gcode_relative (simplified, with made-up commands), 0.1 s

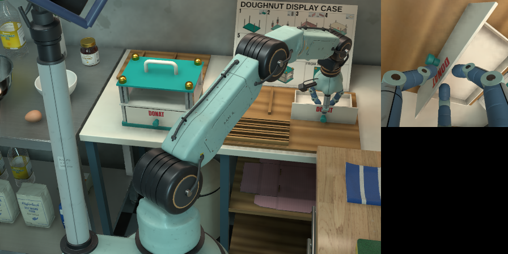R 579 -379 76, 19 -1 -98, 98 -2 19, 26, tips 0 -21 146, 18 10 146, -18 10 146. Base. Camera -861 -224 1088, 77 15 -61, 17 -98 -3

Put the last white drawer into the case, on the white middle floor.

G91 G1 X0.0 Y-0.2 Z-2.2 A0.0 B0.0 C0.0 S23.3
